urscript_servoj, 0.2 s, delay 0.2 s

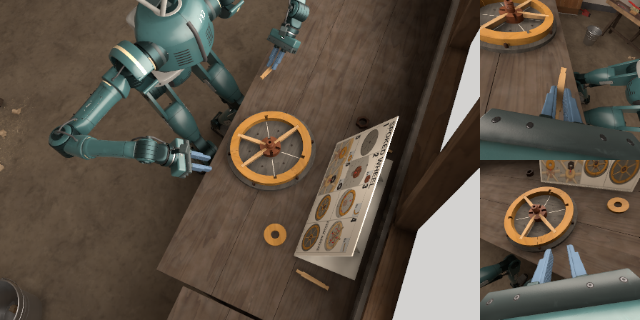R joints 77 86 -66 117 -70 58 -23, 447 -289 934, 45 54 -71, 77 -64 0, 28. L joints 109 85 -119 131 -52 49 -61, 319 175 858, 2 -77 -64, -100 -3 0, 13. Torso joints 255. Base. Camera 1000 -524 2081, -37 24 -90, 73 67 -12
servoj([1.3383, 1.4988, -1.1526, 2.0364, -1.2187, 1.0145, -0.3981]) # right
rq_move(191) # right
servoj([1.9087, 1.4787, -2.0731, 2.2945, -0.9138, 0.8517, -1.0688]) # left
rq_move(226) # left
set_torso([0.255])
set_base([0.000, 0.000, 0.0000])

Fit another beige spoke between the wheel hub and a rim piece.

servoj([1.9370, 1.3947, -2.0403, 2.3068, -0.9536, 0.7722, -0.8911]) # left
rq_move(255) # left
